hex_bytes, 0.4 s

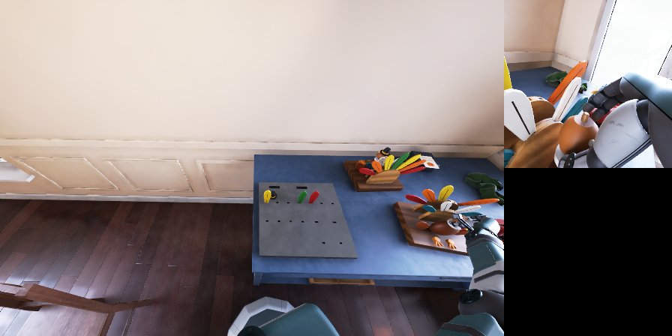R 893 686 283, 27 81 53, 93 -36 9, 60, tips 15 9 124, 21 84 125, 4 84 125. Base. Head 70 50. Camera 855, 0 77 64, 100 0 0

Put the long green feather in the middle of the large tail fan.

9078D463E80080080061A800800800800800800800800800800800800800800
